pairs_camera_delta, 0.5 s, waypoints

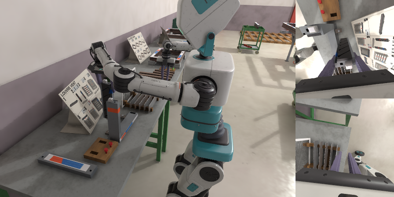R 130 -150 1533, -2 88 47, 96 16 -25, 26. L -231 -55 1166, 5 75 66, -95 -16 26, 66. Base. Camera 772, 2 -88 -47

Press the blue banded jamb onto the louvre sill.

R: position x=+0 y=-1 z=+0 | L: position x=+113 y=-50 z=+102 rotation rx=+0.2 ry=+0.0 rz=+0.1 grip=-10 | base forward=+0 left=+0 turn_left=+0.0
